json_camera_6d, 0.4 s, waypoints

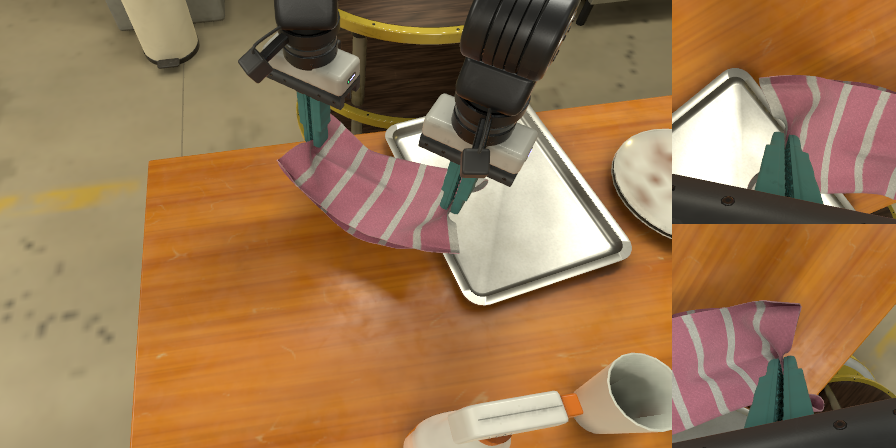R -28 -129 668, 1 51 86, -85 -45 28, 4. L 154 -32 610, 1 51 86, -85 -45 28, 3. Camera 654, -1 -51 -86
{"right": {"position": [-0.028, -0.129, 0.668], "rotation": [-0.526, 0.735, -0.428, -0.850, -0.448, 0.275], "gripper": 0.004}, "left": {"position": [0.154, -0.032, 0.610], "rotation": [-0.529, 0.734, -0.427, -0.849, -0.449, 0.279], "gripper": 0.003}}

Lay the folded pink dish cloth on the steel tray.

{"right": {"position": [0.104, -0.177, 0.701], "rotation": [-0.835, 0.480, -0.269, -0.550, -0.719, 0.424], "gripper": 0.000}, "left": {"position": [0.220, -0.021, 0.609], "rotation": [-0.837, 0.480, -0.264, -0.548, -0.719, 0.428], "gripper": 0.000}}
